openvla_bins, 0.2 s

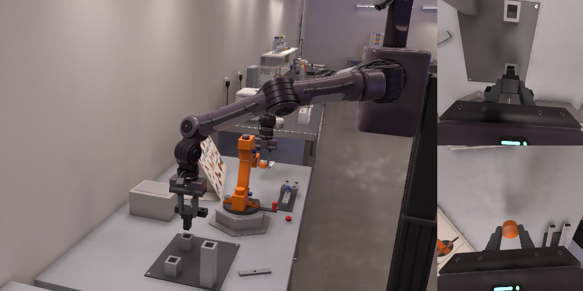R 216 86 1972, -9 99 13, 96 12 -26, 35. L -99 217 1318, -3 94 34, -96 -12 25, 35. Base. Camera 1525, 4 -96 -29

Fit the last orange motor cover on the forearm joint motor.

129 100 107 128 128 128 0 128 128 128 128 128 128 0 128 128 128
